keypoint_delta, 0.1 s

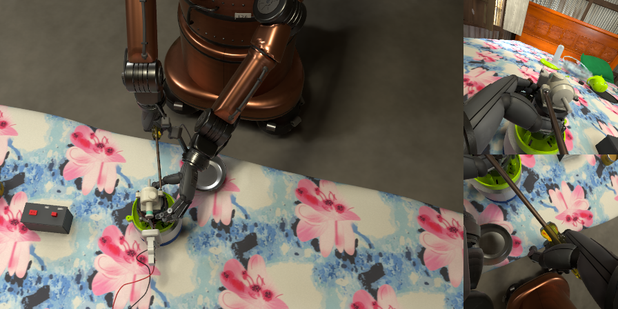R -135 1143 645, 64 77 8, -76 64 -10, 0, tips 29 46 96, 17 34 55, 5 33 55, -7 29 51. L -162 1135 453, -87 34 -35, -37 0 93, 56, tips 13 -4 105, 18 -72 105, 3 -72 106, -10 -75 102. Camera 1273, 1 89 45, 100 -1 0

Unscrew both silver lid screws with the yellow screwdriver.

R500499498498501502497501502t500502500i501503495m500502494r500504497 L499501501505499487494500514t502468495i499521497m501511499r500504500
